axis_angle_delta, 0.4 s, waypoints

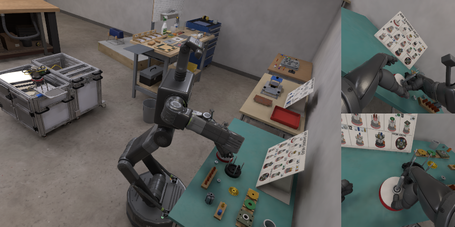R 392 8 847, 28 29 -91, 71 -70 -1, 27, tips 15 17 106, 17 74 107, 6 44 74, -10 40 66, -22 39 59. L 362 112 903, 19 -98 -9, -98 -19 0, 96, tips 15 12 123, 21 -106 124, 4 -106 125, -13 -107 122, -28 -104 102. Base. Camera 105 -1127 1840, -9 82 -56, 97 21 14

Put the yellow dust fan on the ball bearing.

right position: 0.3 -1.4 11.6; rotation: -0.06 -0.05 -1.00 1.6; gripper: 2.5; thumb: 0.1 0.2 0.0; index: 0.0 0.0 0.0; middle: 0.0 0.0 0.0; ring: 0.0 0.0 0.0; little: 0.0 0.0 0.0
left position: 0.0 0.0 0.0
base: 0.0 0.0 0.0
